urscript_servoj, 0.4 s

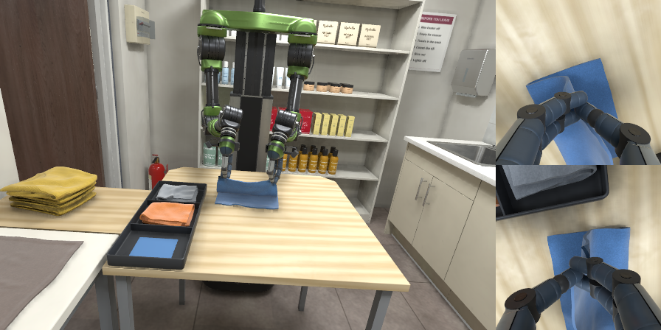R joints -18 10 106 -16 -74 -159, 576 -100 101, 8 -1 -100, -99 9 -8, 0, tips 0 -4 142, 12 -1 144, -12 2 146. L joints -13 12 103 10 -72 165, 591 87 101, 8 -1 -100, 88 -47 7, 0, tips 0 4 144, 12 1 145, -12 -4 146. Torso joints 646. Base. Camera 1642 -55 534, -94 4 -34, 1 100 8
servoj([-0.3071, 0.1727, 1.8463, -0.2856, -1.2943, -2.7680]) # right
rq_move(255) # right
set_thumb([0.000, -0.004, 0.142]) # right
set_index([0.012, -0.001, 0.144]) # right
set_middle([-0.012, 0.002, 0.146]) # right
servoj([-0.2263, 0.2082, 1.8013, 0.1720, -1.2554, 2.8749]) # left
rq_move(255) # left
set_thumb([0.000, 0.004, 0.144]) # left
set_index([0.012, 0.001, 0.145]) # left
set_middle([-0.012, -0.004, 0.146]) # left
set_torso([0.646])
set_base([0.000, 0.000, 0.0000])

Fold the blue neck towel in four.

servoj([-0.2920, 0.2088, 1.6784, -0.3006, -1.1419, -2.7428]) # right
set_thumb([0.000, 0.014, 0.131]) # right
set_index([0.012, -0.015, 0.136]) # right
set_middle([-0.012, -0.017, 0.136]) # right
servoj([-0.2200, 0.2454, 1.6333, 0.1729, -1.1063, 2.8514]) # left
set_thumb([0.000, -0.017, 0.131]) # left
set_index([0.012, 0.016, 0.137]) # left
set_middle([-0.012, 0.015, 0.136]) # left
set_base([0.000, 0.000, 0.0003])
